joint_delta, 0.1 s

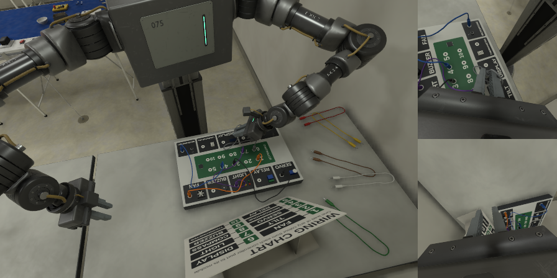R joints 97 62 -99 106 -72 12 57, 489 -373 231, 6 29 -96, -98 20 0, 22. L joints 78 39 -106 118 -49 17 -144, 325 114 139, -45 -51 -73, -75 66 -1, 11. Torso joints 796. Base. Camera 774 -129 831, -55 15 -82, 36 93 -6

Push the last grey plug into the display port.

R500500500499500500499500 L489485504517507473522489 B500500500
